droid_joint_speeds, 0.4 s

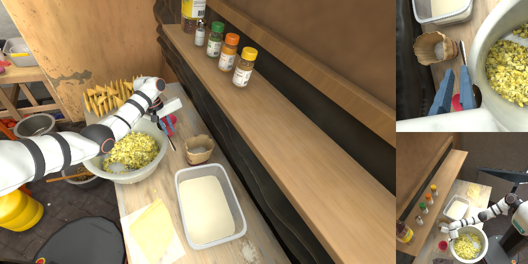R joints 51 9 50 156 102 120, 540 -287 179, -9 -48 -87, -75 61 -25, 18. Torso joints 869. Camera 91 -519 775, 64 14 -76, 35 -93 12

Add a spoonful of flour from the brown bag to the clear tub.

[-0.26, 0.09, 0.29, -0.86, -0.09, -0.58, 0.60, 0.000]
